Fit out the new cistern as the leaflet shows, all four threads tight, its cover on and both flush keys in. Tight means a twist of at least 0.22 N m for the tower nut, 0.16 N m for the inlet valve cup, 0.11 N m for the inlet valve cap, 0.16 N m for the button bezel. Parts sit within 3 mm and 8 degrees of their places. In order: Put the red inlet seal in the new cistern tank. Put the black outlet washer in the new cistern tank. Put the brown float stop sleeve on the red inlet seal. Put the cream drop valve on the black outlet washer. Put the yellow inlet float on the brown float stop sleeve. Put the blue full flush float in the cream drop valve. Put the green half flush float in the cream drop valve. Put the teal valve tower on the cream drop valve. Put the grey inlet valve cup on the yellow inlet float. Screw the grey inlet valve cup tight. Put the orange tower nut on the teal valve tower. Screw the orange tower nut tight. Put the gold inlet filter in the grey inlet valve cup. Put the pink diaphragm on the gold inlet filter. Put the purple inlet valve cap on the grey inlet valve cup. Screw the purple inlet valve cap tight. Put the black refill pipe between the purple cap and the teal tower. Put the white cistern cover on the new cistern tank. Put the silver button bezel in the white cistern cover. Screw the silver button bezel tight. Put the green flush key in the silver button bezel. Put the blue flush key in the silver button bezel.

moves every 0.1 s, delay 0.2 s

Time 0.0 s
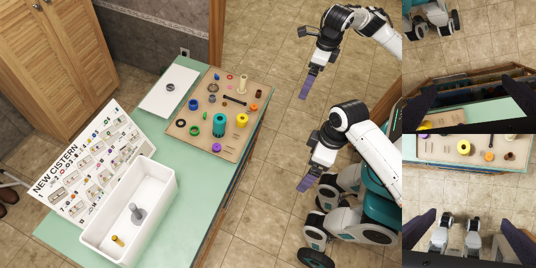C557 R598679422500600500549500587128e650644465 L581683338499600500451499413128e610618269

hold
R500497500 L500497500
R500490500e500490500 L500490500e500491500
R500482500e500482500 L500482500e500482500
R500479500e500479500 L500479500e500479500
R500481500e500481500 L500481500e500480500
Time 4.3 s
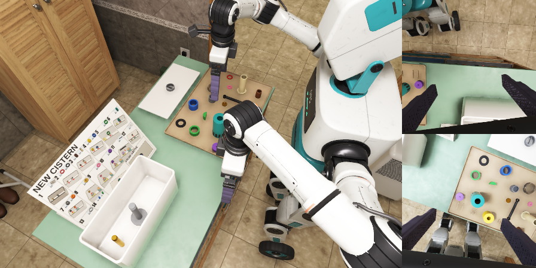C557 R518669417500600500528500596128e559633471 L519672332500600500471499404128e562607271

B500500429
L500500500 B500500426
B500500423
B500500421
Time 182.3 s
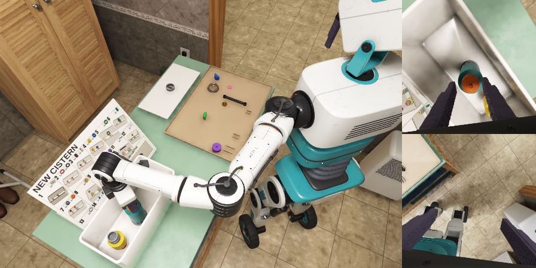C557 R640671471500600500595500530128e711628468 L444716327500600500557500418051e517648306

L527494544e503500498
L528496545500499499500
L529498545
L529499546
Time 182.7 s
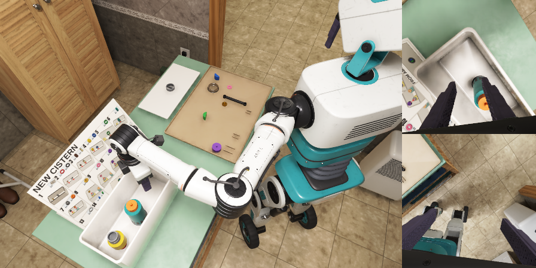C557 R640671471500600500595500530128e711627468 L455710346499600500558500418051e518647305

L528501545e489502507
L528504545501499499500
L528508545
L528512544
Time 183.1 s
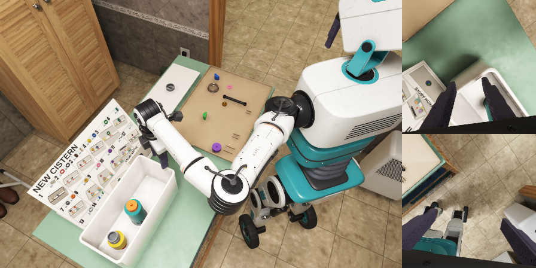C557 R640671471500600500595500530128e711627468 L468710366499600499558500419051e514647308

L527513544
L527514543501499499500e475507523
L527514543
L527514543500499500500
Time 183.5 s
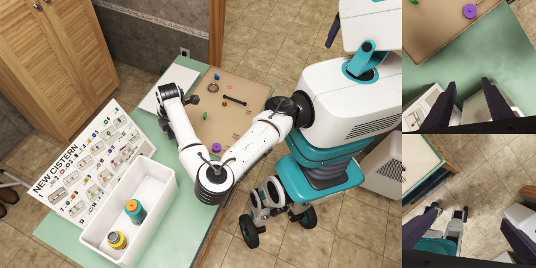C557 R640671471500600500595500530128e711627468 L480715385500600499559500419051e504648316

L527514543
L527515543
L526515543
L527514543501499500500
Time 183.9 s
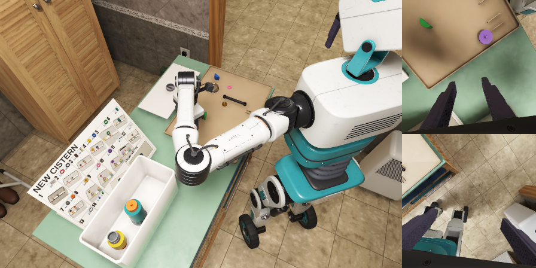C557 R640671471500600500595500530128e711627468 L492722405500600499560500420051e491652333

L527513543
L527514542
L526514543
L526514543
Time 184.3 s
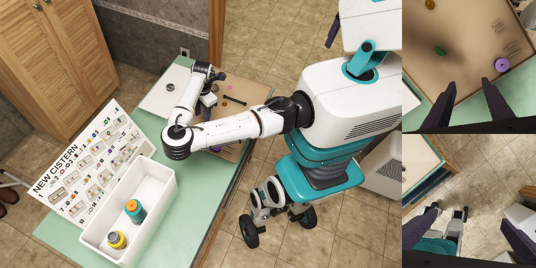C557 R640671471500600500595500530128e711627468 L504728424500600499561500421051e483659356

L527515543501499500500
L527515542e504515551
L526514542e509512552
L526513543
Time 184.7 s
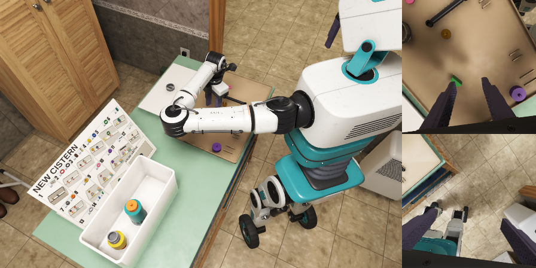C557 R640671471500600500595500530128e711628468 L516735443500600499562500421051e482667380

L524512538501499500500
L518510529
L511506518
hold
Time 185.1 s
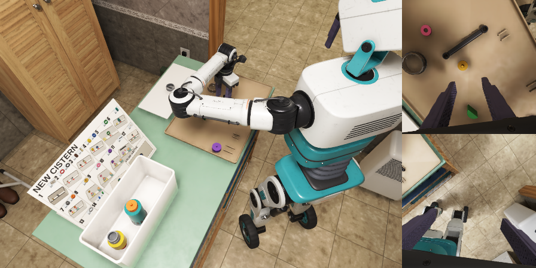C557 R640671471500600500595500530128e711628468 L528741462500600500563500422051e488672399

L501500501
hold
hold
L499500500500500500479
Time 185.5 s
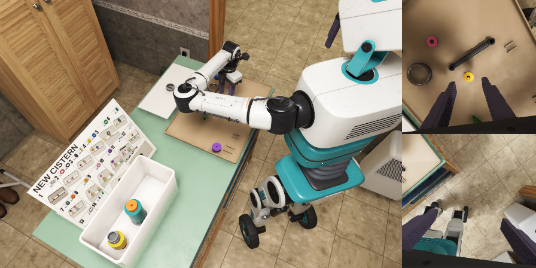C557 R640671471500600500595500530128e711628468 L529741464500600500562500422051e489673401

hold
hold
hold
hold
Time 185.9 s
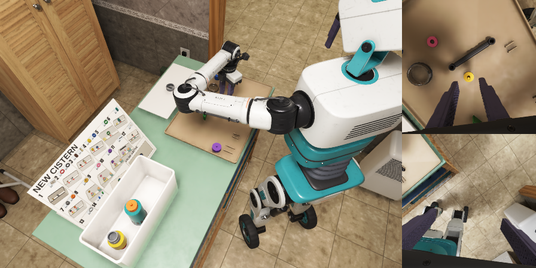C557 R640671471500600500595500530128e711628468 L529741464500600500562500422030e489673401

hold
L500506500
L500515500
L499521501
L499521501
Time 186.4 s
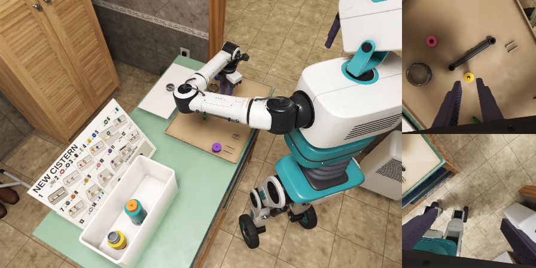C557 R640671471500600500595500530128e711628468 L529745464500600500563500422030e489674401

L500518500
L501513500
L500508500
L500503500
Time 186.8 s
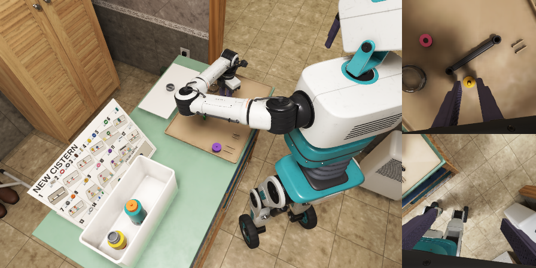C557 R640671471500600500595500530128e711628468 L529752464500600500562500422030e490677401

hold
L500500500
hold
L500500500500500500470
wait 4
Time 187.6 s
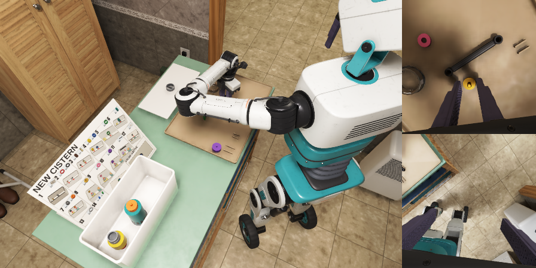C557 R640671471500600500595500530128e711628468 L529753464500600500562500422026e490677401

hold
hold
hold
L499494498
L497482495
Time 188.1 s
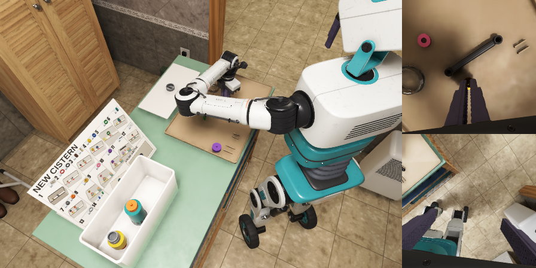C557 R640671471500600500595500530128e711628468 L529753464500600500562500422007e490677401

L492475486500499500500
L484475471500497500500
L478477460499496499500
L475480456499496499500
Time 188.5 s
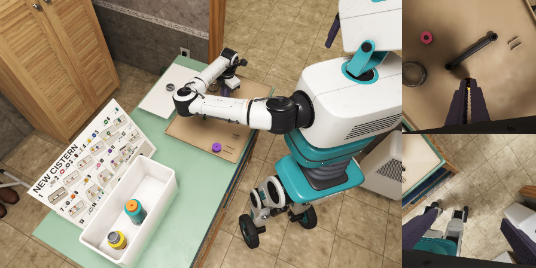C557 R640671471500600500595500530128e711628468 L526745460499600501563501423007e486673393

L475482455499496500500
L475483455499496500500
L475483455499496500500
L475484455499496500500
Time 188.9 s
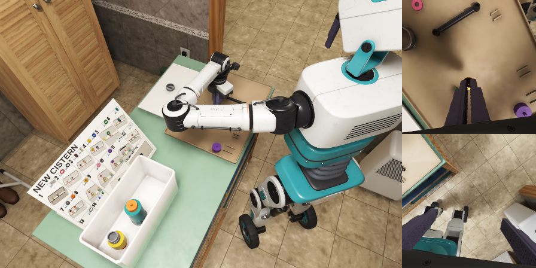C557 R640671471500600500595500530128e711628468 L515736440500600501568501427007e481665369

L475484455499496500500
L474483455499496500500
L474483455499496500500
L475483455499496499500e525484448
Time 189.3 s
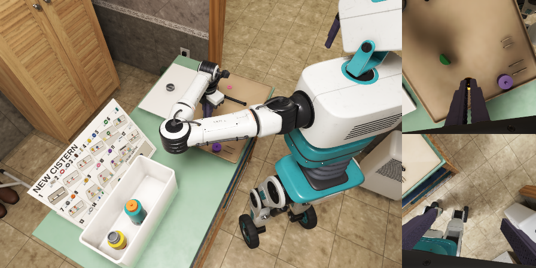C557 R640671471500600500595500530128e711628468 L504729420500600501572501431007e486655344

L475483455500496500500e529490453
L475483455500496500500
L475483455499496500500
L474483455499495500500
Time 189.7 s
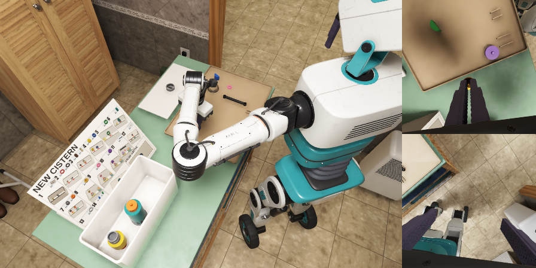C557 R640671471500600500595500530128e711628468 L491720397500600501577501436007e499649322

L474483456499495500500
L474483456499496500500e527499477
L475483455499496501500
L475485455499496501500
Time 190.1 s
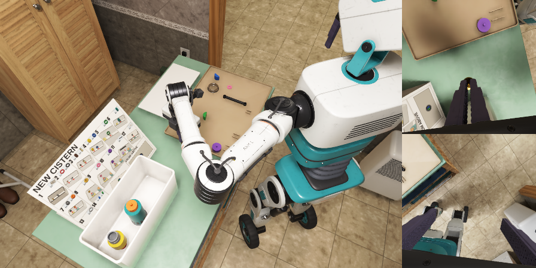C557 R640671471500600500595500530128e711628468 L481713379501600501581500441007e513646309

L474488454499496500500
L473493453499496500500
L473498453499496501500e512502493
L473500452499496501500e508504495
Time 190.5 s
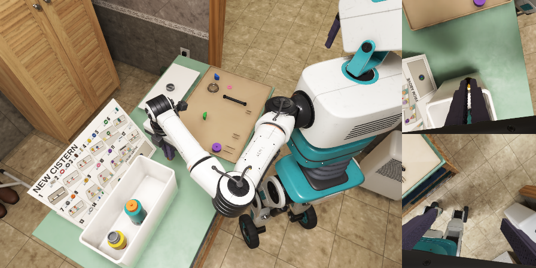C557 R640671471500600500595500530128e711628468 L470707359501600501584500446007e522645304

L473502452500495501500
L473503453499495501500
L473503453499496501500
L472503453499496501500
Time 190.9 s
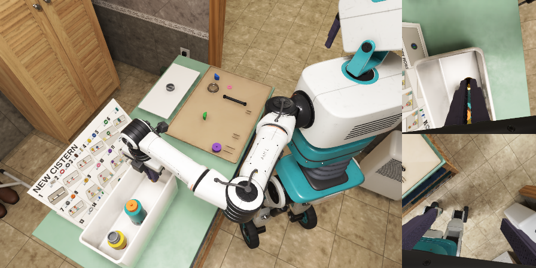C557 R640671471500600500595500530128e711628468 L457708335500600501588500453007e524646302

L472503453499495501500
L473503453499496501500e484504508
L473503453499496501500e480506511
L472504453498496501500
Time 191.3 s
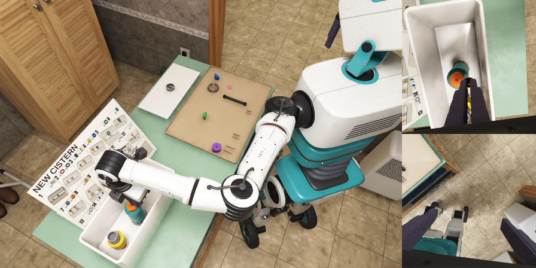C557 R640671471500600500595500530128e711628468 L447709316500600501591500458007e519647305

L474503458498496501500
L479502467498497501500
L487501479498498501500
L494500492
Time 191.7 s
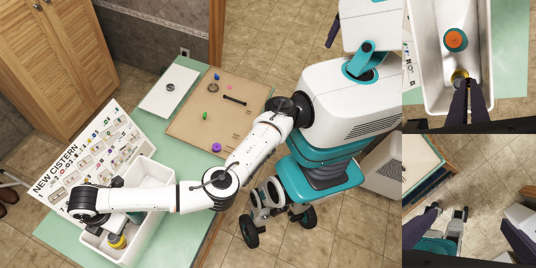C557 R640671471500600500595500530128e711628468 L436710297501600502593500464007e507649313

hold
hold
hold
L494508509
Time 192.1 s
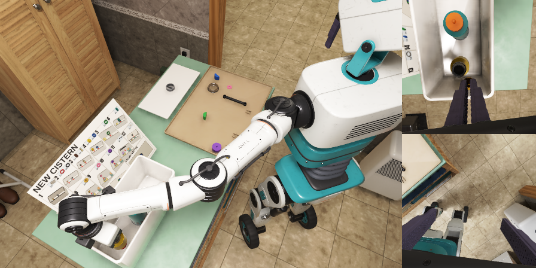C557 R640671471500600500595500530128e711628468 L434710293500600500594500465007e505649315

L490516517
L491519517
L494519511
L498515505
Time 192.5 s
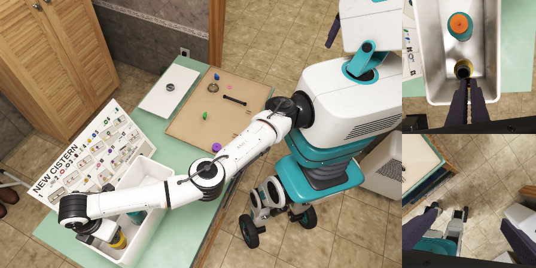C557 R640671471500600500595500530128e711628468 L431715298500600500593500465007e503651317

L499511502
L500509500
L500508500
L499506500
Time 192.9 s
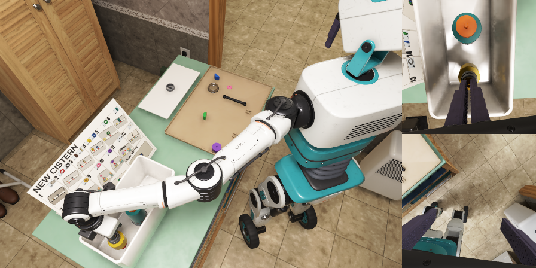C557 R640671471500600500595500530128e711628468 L430721299500600500594500465007e503654317

hold
hold
L500499501500500500540
hold
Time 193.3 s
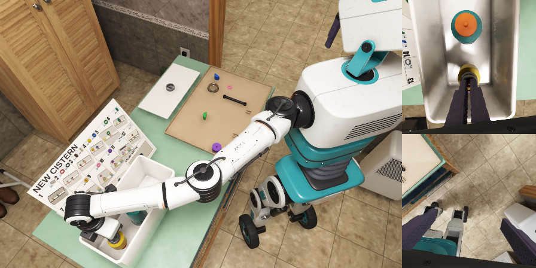C557 R640671471500600500595500530128e711628468 L430723299500600500594500465007e503654317

L500500500
hold
L500500500
hold
L501498501
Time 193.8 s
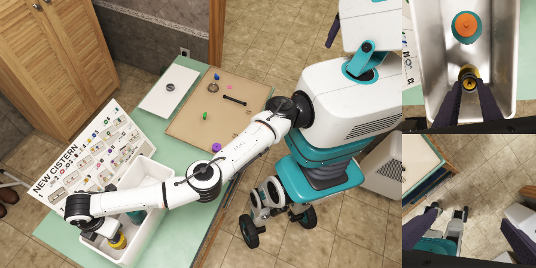C557 R640671471500600500595500530128e711628468 L430723300500600500593500465047e503654317

L504489507
L509480515
L516480528e521492482
L523485540
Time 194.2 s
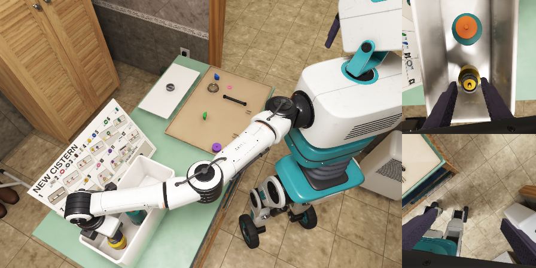C557 R640671471500600500595500530128e711628468 L431720302500600500593500465047e506651314

L525489545
L526491546501500499500
L527494547
L527496547
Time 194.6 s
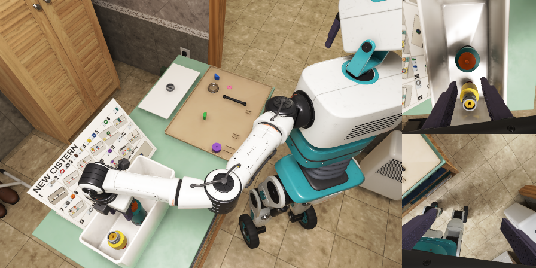C557 R640671471500600500595500530128e711628468 L441713319499600499593501464047e516648307

L526496547e505500497
L526496548e500501500
L526497548e498501501
L527498548e494499504
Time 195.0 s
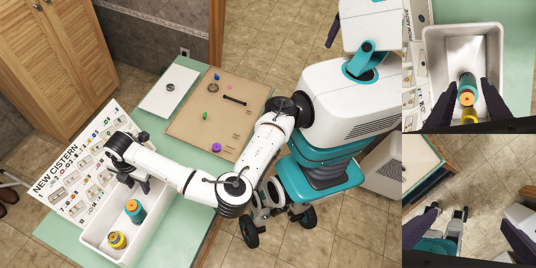C557 R640671471500600500595500530128e711628468 L454710343499600499594501465047e519647305

L526499548e489501507
L526501547501501499500
L525505547
L526509546
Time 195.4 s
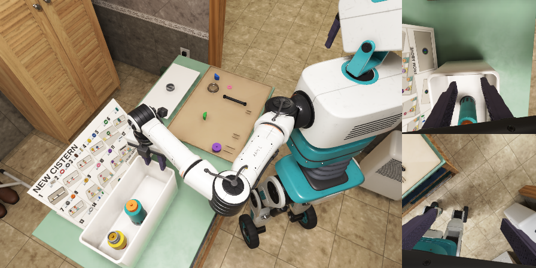C557 R640671471500600500595500530128e711627468 L464710361499600499593501464047e515647307

L526511546
L525512546
L525512546e474506525
L525512545e473509529
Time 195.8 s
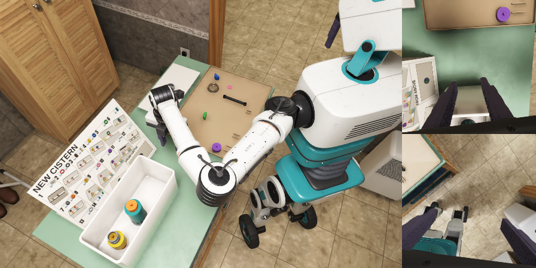C557 R640671471500600500595500530128e711627468 L475714382499600500593500464047e505647315

L525512545
L525513545
L526513545
L525513545
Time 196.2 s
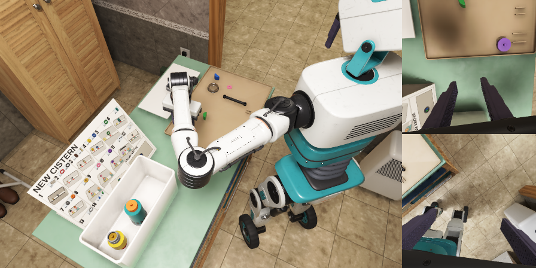C557 R640671471500600500595500530128e711628468 L487719402499600500593500464047e493651330

L525512545
L525512545500501500500
L525513545
L525513545
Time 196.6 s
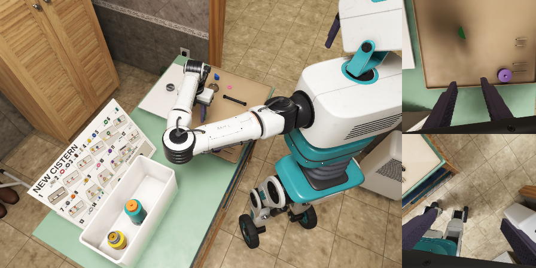C557 R640671471500600500595500530128e711628468 L498725423500600500593500464047e483658352

L525512545
L525512545e501513551
L525513545
L525512546
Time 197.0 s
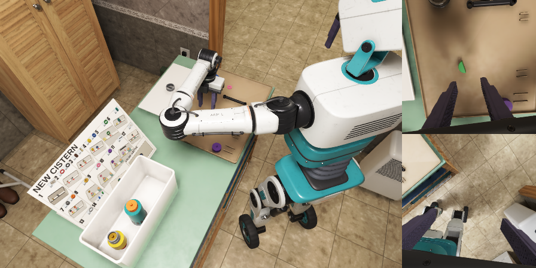C557 R640671471500600500595500530128e711628468 L511731445500600499593500463047e482665377

L525513545
L525513545
L525512546
L524512546
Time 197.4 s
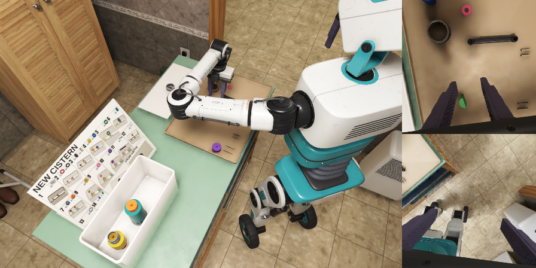C557 R640671471500600500595500530128e711628468 L520736463500600499593500463047e488671400

L524512545
L523512543
L519510536
L514507526
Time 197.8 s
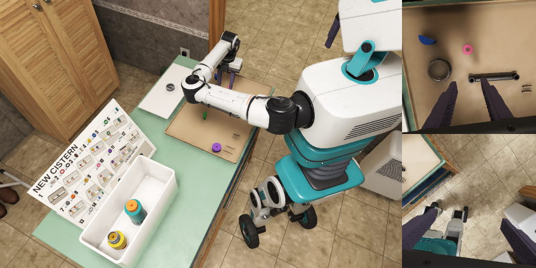C557 R640671471500600500595500530128e711628468 L532742484500600499593499463047e500675419

L506503514
L501501504
hold
hold
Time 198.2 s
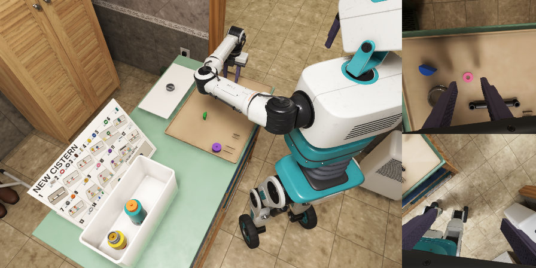C557 R640671471500600500595500530128e711628468 L537745493500600499593500463047e506675425

L500510501
L499519501501501500500
L500521500
L500518500500500500500
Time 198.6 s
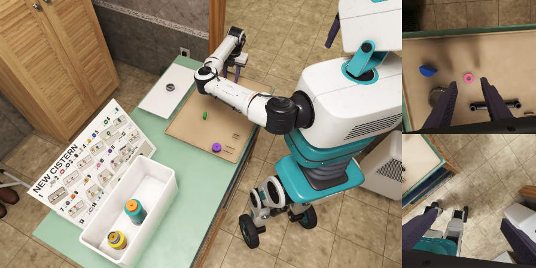C557 R640671471500600500595500530128e711628468 L537748493500600500593500463047e506677424

L500515500
L500510501
L500505501
hold
